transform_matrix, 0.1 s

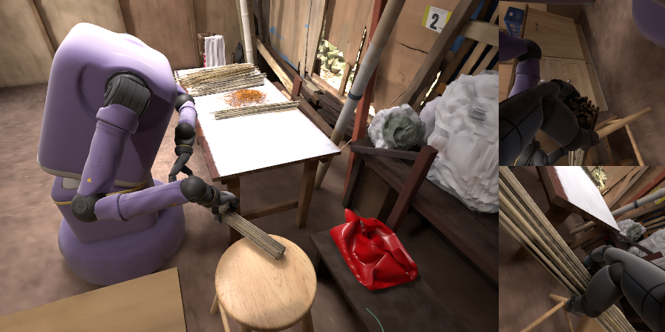R 423 -449 492, 10 -15 -98, 85 52 1, 43, tips 16 9 106, 26 68 106, 7 68 106. L 321 -294 507, 33 -56 -76, 86 51 1, 42, tips 18 -10 106, 26 -68 107, 7 -68 107. Camera 298 -1063 1187, 25 74 -62, 95 -32 0
right matrix: -0.511 0.854 0.101 0.423 0.841 0.521 -0.147 -0.449 -0.178 0.010 -0.984 0.492; gripper: 0.043; thumb: 0.016 0.009 0.106; index: 0.026 0.068 0.106; middle: 0.007 0.068 0.106
left matrix: -0.382 0.862 0.334 0.321 0.659 0.507 -0.556 -0.294 -0.648 0.008 -0.762 0.507; gripper: 0.042; thumb: 0.018 -0.010 0.106; index: 0.026 -0.068 0.107; middle: 0.007 -0.068 0.107

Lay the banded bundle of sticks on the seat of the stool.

right matrix: -0.510 0.854 0.099 0.422 0.843 0.520 -0.139 -0.446 -0.170 0.013 -0.985 0.489; gripper: 0.028; thumb: 0.023 0.039 0.099; index: 0.026 0.047 0.100; middle: 0.007 0.056 0.104
left matrix: -0.385 0.860 0.334 0.322 0.655 0.510 -0.557 -0.296 -0.649 0.004 -0.760 0.505; gripper: 0.027; thumb: 0.016 -0.040 0.099; index: 0.026 -0.047 0.100; middle: 0.007 -0.056 0.105
